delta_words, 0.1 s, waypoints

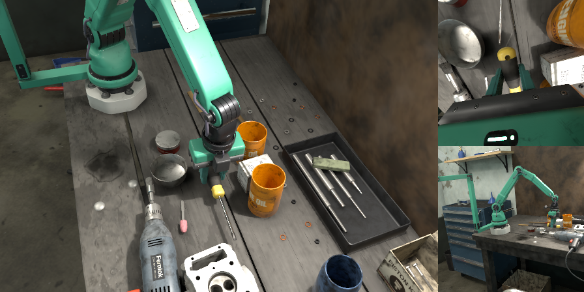R 8 726 594, -7 99 8, 95 4 32, 33. Camera 771, 2 72 69, 100 -3 0

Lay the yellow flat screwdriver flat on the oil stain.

R left 7 up 29 away 2 ccw 1 close 33
